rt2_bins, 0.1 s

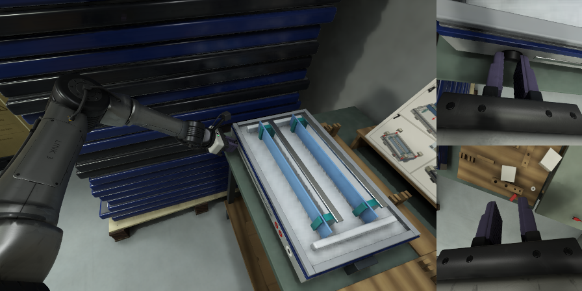R 304 -321 383, 39 0 -92, -1 -100 0, 25. L 635 383 35, 70 -41 -59, -50 -87 0, 18. Base. Head 44 48. Camera 217 54 624, 48 46 -74, 69 -72 0

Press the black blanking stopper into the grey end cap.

0 128 128 128 128 128 128 186 128 128 128 128 128 128 166 128 128 128 128 128
